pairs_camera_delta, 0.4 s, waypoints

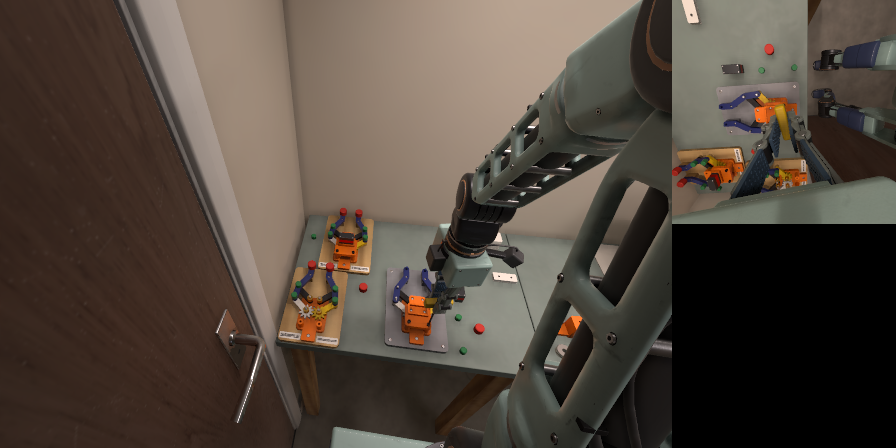R 209 156 656, 0 69 73, 6 72 -69, 14. Base. Camera 1537, 0 -69 -73

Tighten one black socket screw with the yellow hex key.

position x=+0 y=+1 z=+1 grip=-14 | base forward=+0 left=+0 turn_left=+0.0
